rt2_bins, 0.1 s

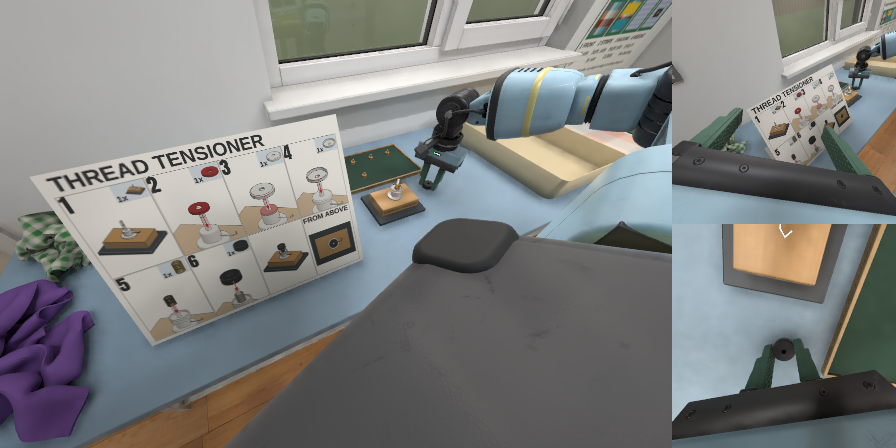R 402 -595 779, -1 0 -100, 100 8 -1, 28. L 422 147 1109, 58 -76 -28, -79 -47 -38, 110. Base. Head -42 50. Camera 203 -52 1201, 48 -43 -77, -67 -74 0

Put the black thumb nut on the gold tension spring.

0 128 129 132 128 128 135 201 128 128 128 128 128 128 0 128 128 128 128 128
